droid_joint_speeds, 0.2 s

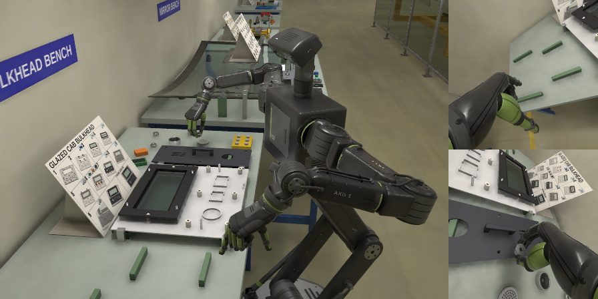R joints 85 117 -92 111 118 -58 -52, 274 -489 103, -1 0 -100, 82 58 0, 20, tips 15 28 124, 24 65 126, 7 63 125, -10 43 56, -22 42 51. L joints 106 102 -91 117 91 -68 6, 374 441 195, 0 -1 -100, -98 18 0, 69, tips 15 11 123, 15 -103 125, 6 -43 74, -10 -40 66, -22 -39 60. Torso joints 427. Base. Camera 642 1200 846, -25 -87 -43, -96 28 -1

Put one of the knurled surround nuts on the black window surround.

[-0.19, -0.54, 0.17, 0.24, -0.41, 0.37, 0.84, 0.94, 0.000, 0.000, 0.000, 0.000, 0.000, 0.000, 0.000, 0.000, 0.000, 0.000, 0.000, 0.000, 0.000, 0.000, 0.000, 0.00, 0.00, 0.00, 0.00, 0.00, 0.00, 0.00, 0.28, 0.000, 0.000, 0.000, 0.000, 0.000, 0.000, 0.000, 0.000, 0.000, 0.000, 0.000, 0.000, 0.000, 0.000, 0.000, 0.000, 0.000, 0.000, 0.00]
